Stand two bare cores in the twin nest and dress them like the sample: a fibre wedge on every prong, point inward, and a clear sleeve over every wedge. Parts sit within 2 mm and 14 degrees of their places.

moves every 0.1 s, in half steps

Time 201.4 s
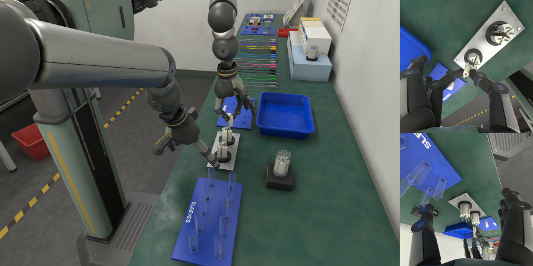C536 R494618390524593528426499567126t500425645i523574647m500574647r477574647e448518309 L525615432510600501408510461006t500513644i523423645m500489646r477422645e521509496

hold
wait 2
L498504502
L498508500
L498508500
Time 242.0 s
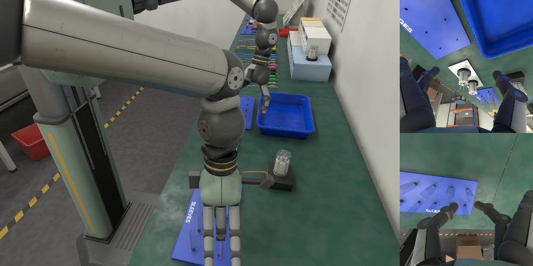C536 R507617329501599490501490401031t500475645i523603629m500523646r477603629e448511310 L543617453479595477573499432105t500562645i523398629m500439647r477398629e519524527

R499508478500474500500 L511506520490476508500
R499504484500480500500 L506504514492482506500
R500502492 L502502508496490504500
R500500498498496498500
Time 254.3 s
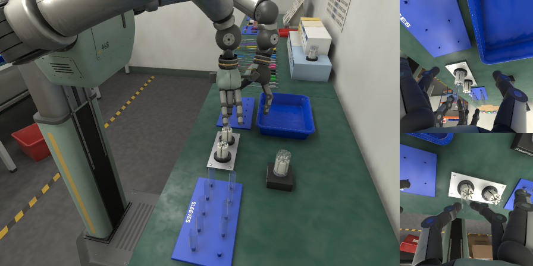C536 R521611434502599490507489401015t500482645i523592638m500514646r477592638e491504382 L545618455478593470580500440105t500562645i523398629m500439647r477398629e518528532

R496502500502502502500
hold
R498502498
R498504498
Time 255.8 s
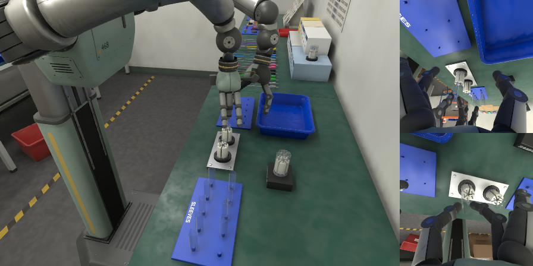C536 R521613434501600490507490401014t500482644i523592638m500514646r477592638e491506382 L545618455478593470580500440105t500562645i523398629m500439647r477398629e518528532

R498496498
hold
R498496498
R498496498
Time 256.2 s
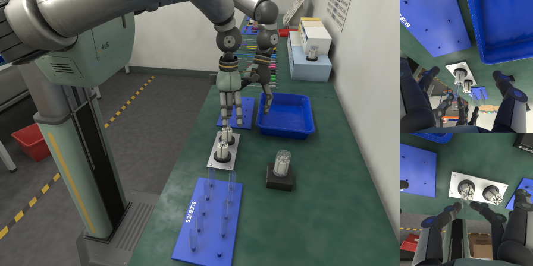C536 R521612434501600490507490401014t500482644i523592638m500514646r477592638e491506382 L545618455478593470580500440105t500562645i523398629m500439647r477398629e518528532

R498496498
R500496498
hold
hold
R498498498
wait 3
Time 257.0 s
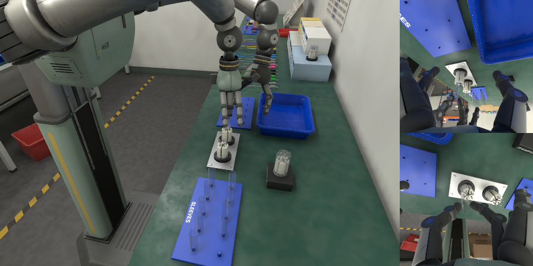C536 R521612433501600490507490401014t500482644i523592638m500514646r477592638e491505382 L545618455478593470580500440105t500562645i523398629m500439647r477398629e518528532

hold
hold
hold
hold
R496498498
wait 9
R496500498
hold
hold
R498502498
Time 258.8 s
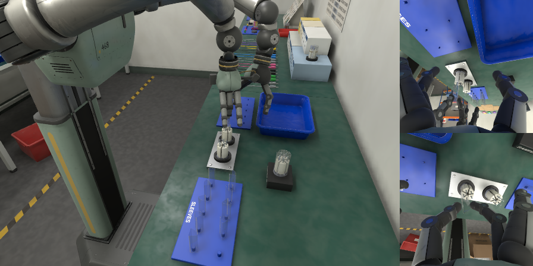C536 R521612433501600490507490401014t500482644i523592638m500514646r477592638e491505382 L545618455478593470580500440105t500562645i523398629m500439647r477398629e518528532

hold
R498502498
hold
hold
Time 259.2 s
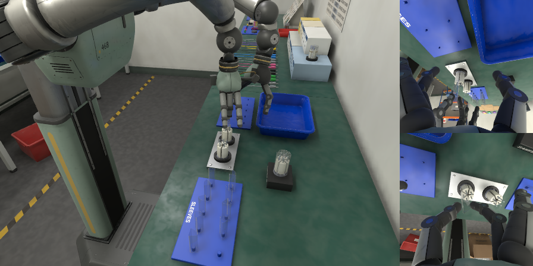C536 R521613433501600490507490401014t500482644i523592638m500514646r477592638e491506382 L545618455478593470580500440105t500562645i523398629m500439647r477398629e518528532

hold
hold
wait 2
R498500500
R498504500
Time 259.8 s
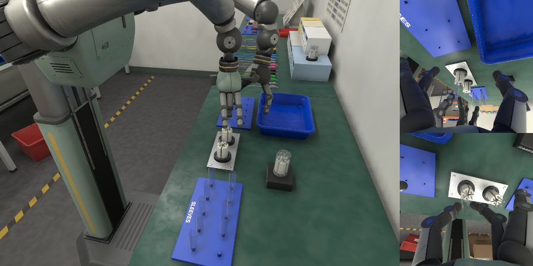C536 R521613433501600490506490401014t500482644i523592638m500514646r477592638e491506382 L545618455478593470580500440105t500562645i523398629m500439647r477398629e518528532

R498508500
R498510500
R496512500
R496512500
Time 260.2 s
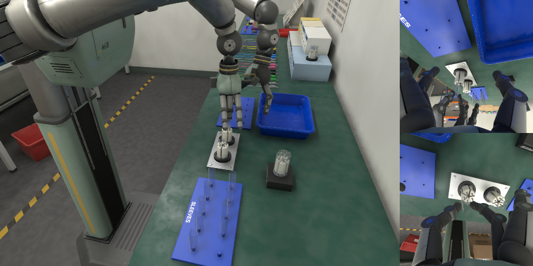C536 R521615434501600490506490401014t500482644i523592638m500514646r477592638e492508382 L545618455478593470580500440105t500562645i523398629m500439647r477398629e518528532

R496510498
R496508498
R496508498
R496506498
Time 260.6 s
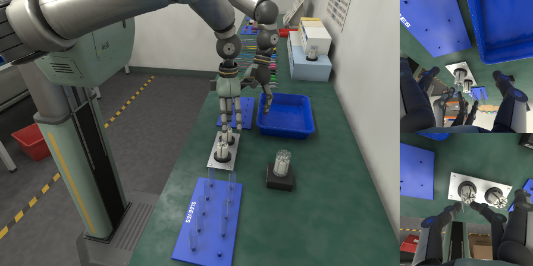C536 R521617434501600490507490401014t500482644i523592638m500514646r477592638e492509382 L545618455478593470580500440105t500562645i523398629m500439647r477398629e518528532

hold
hold
hold
hold
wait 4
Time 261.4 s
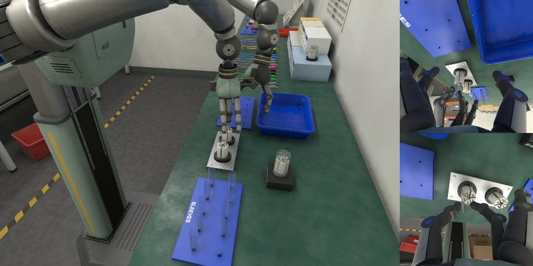C536 R521618434501600490507490401014t500482644i523592638m500514646r477592638e492509382 L545618455478593470580500440105t500562645i523398629m500439647r477398629e518528532

hold
hold
R500498498
hold
hold
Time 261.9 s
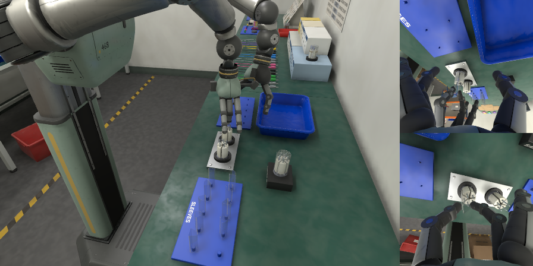C536 R521618434501600490506490401014t500482644i523592638m500514646r477592638e492509382 L545618455478593470580500440105t500562645i523398629m500439647r477398629e518528532

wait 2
Rt500502500m500498500
Rt500501500m500499500
Rt500499500m500501500
hold
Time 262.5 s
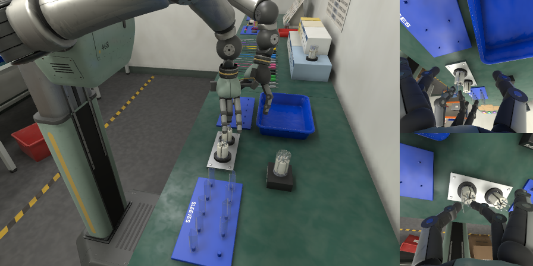C536 R521618434501600490507490401016t500482645i523592638m500515647r477592638e492509382 L545618455478593470580500440105t500562645i523398629m500439647r477398629e518528532

Rt500498500m500501500
Rt500498500m500501500
Rt500497500m500503500
Ri500504497m500504500r500504497
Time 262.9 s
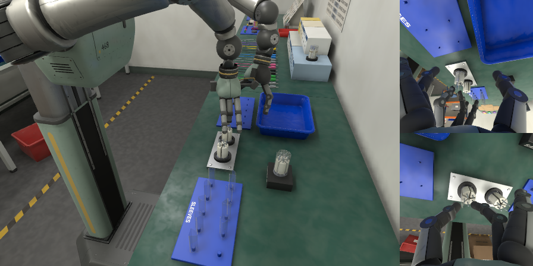C536 R521618434501600490507490401019t500480645i523592638m500517647r477592638e492509382 L545618455478593470580500440105t500562645i523398629m500439647r477398629e518528532

Rt500499500i500507495r500507495
Rt500499500i500508493r500508493
Ri500507494r500507494
hold
hold
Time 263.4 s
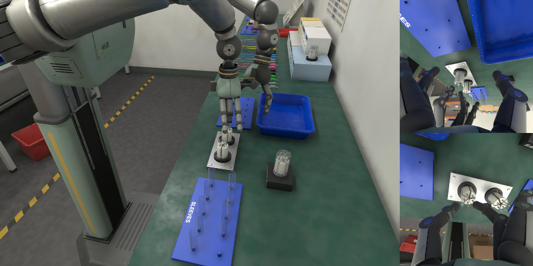C536 R521618434501600490507490401024t500478645i523598633m500520647r477598633e492509382 L545618455478593470580500440105t500562645i523398629m500439647r477398629e518528532

R498494500
R498490500
R498486498
R498482498
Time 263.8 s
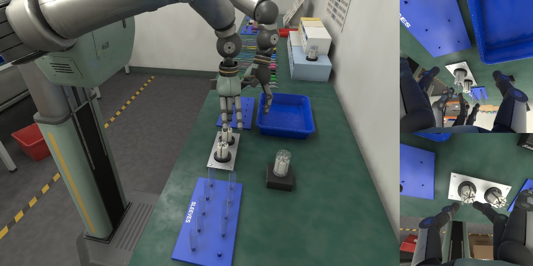C536 R521616434501600490506490401024t500478645i523598633m500520647r477598633e492508382 L545618455478593470580500440105t500562645i523398629m500439647r477398629e518528532

R498478498
R498478500
R498486500
hold
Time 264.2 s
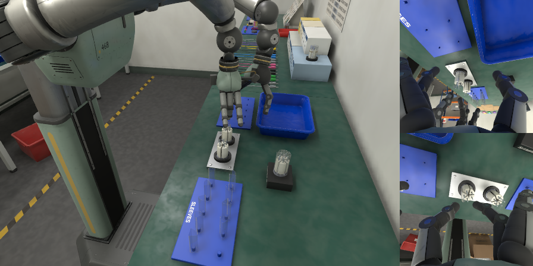C536 R521612434501600490507490401024t500478645i523598633m500520647r477598633e491506382 L545618455478593470580500440105t500562645i523398629m500439647r477398629e518528532

R498498498
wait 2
R494498486500502500500t500497500m500503500
R489500468500506500500
R484500443500512498500 L498498498
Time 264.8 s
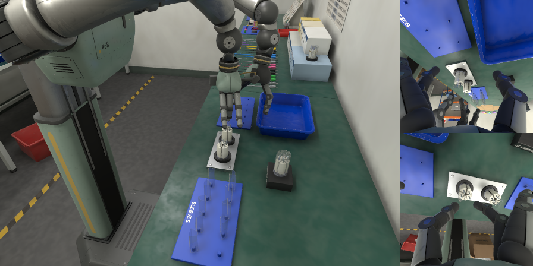C536 R520612431501600490504490401028t500476645i523598633m500522647r477598633e491506379 L545618455478593470580500440105t500562645i523398629m500439647r477398629e518528532

R477498423500518500500
R475498411500524500500
R471500407500526500500
R473502405500526500500
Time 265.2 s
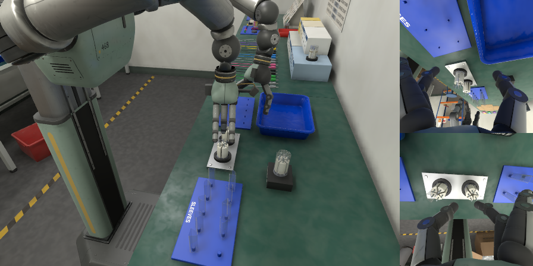C536 R516613412500600490488490401030t500475645i523598633m500523647r477598633e488505361 L545618455478593470580500440105t500562645i523398629m500439647r477398629e518528532

R475502405498526500500e471496423
R473502403498528500500
R471500403500528502500
R470500401500526502500
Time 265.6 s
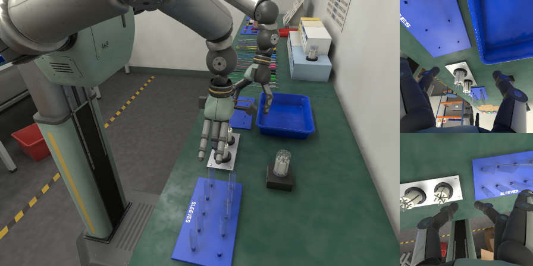C536 R510613392497599490468490406030t500475645i523598633m500523647r477598633e480505343 L545618455478593470580500440105t500562645i523398629m500439647r477398629e518528532

R471500403500526500500
R471502405498528500500
R471504405498528500500e448504440
R470504401498526500500
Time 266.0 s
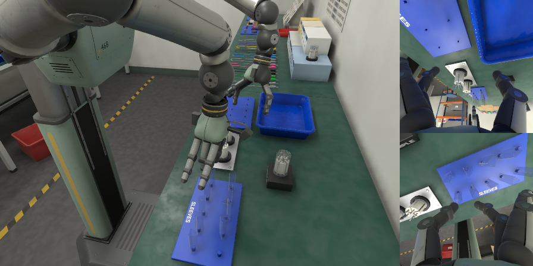C536 R504614371495599491449490415030t500475645i523598633m500523647r477598633e468506327 L545618455478593470580500440105t500562645i523398629m500439647r477398629e518528532

R472502401500526500500
R472500399500526500500
R472500401500526500500
R471500407498526500500e441508460
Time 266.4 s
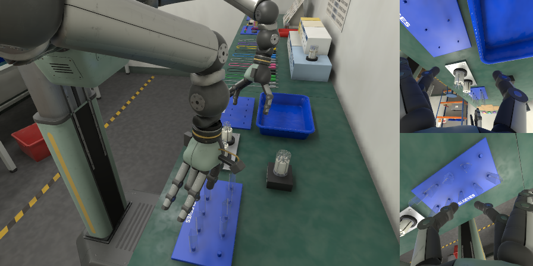C536 R499615349493599492433490426030t500475645i523598633m500523647r477598633e453508314 L545618455478593470580500440105t500562645i523398629m500439647r477398629e518528532

R469500415498526500500
R472504431498522500500
R478510449498518500500
R487512466498512500500
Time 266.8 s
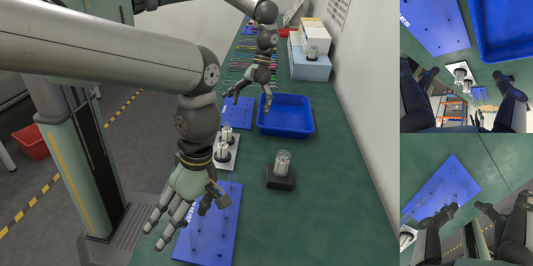C536 R493616333492599493422490438030t500475645i523598633m500523647r477598633e442511307 L545618454478593470580500440105t500562645i523398629m500439647r477398629e518528532

R491510476500508502500
R494506488
hold
hold
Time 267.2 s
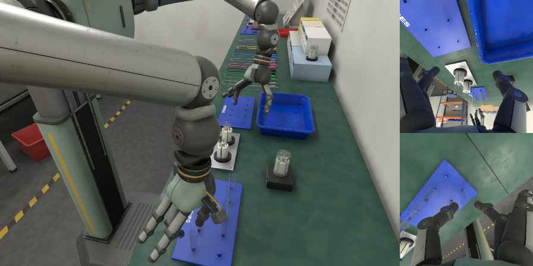C536 R492618330491599494420489441030t500475645i523598633m500523647r477598633e440512306 L545618454478593470580500440105t500562645i523398629m500439647r477398629e518528532

hold
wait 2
R500498502
R500498504
hold
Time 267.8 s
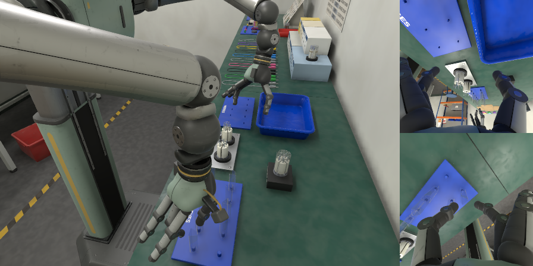C536 R492618330491599493420489441030t500475645i523598633m500523647r477598633e440512306 L545618454478593470580500440105t500562645i523398629m500439647r477398629e518528532

R498498504
hold
hold
hold
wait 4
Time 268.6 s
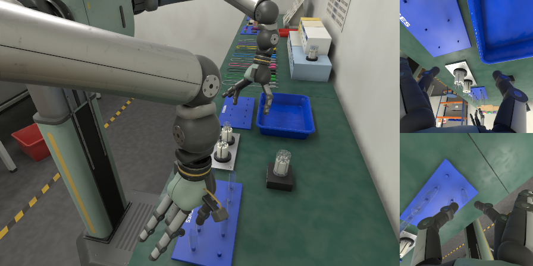C536 R492618331491599493420489441030t500475645i523598633m500523647r477598633e440512306 L545618454478593470580500440105t500562645i523398629m500439647r477398629e518528532

R498510498498498498500
R500522496498496498500
R498526496e506522498
R498524500500498498500
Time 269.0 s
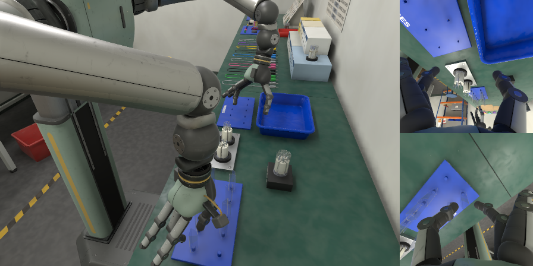C536 R492622330492599492421489440030t500475645i523598633m500523647r477598633e441515306 L545618455478593470580500440105t500562645i523398629m500439647r477398629e518528532

R498522500
R500516500
R498508502
R498502502
